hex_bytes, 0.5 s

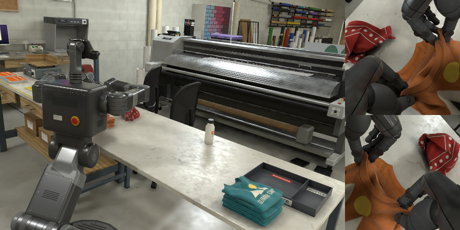R -423 664 2041, -27 94 -19, 21 25 95, 2, tips 12 35 124, 22 51 126, 7 53 128, -13 47 122, -28 49 109. L -513 668 2125, -17 94 -29, -93 -25 -27, 0, tips 20 -35 125, 22 -52 126, 3 -48 126, -12 -47 122, -27 -49 110. Base. Camera 778, 2 31 95, 100 -6 0

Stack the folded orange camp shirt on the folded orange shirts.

7DC82A84280580C800FF18008008008008008008008008008008008008008008007E27D48297FC80081DFFF800800800800800800800800800800800800800800800800800800
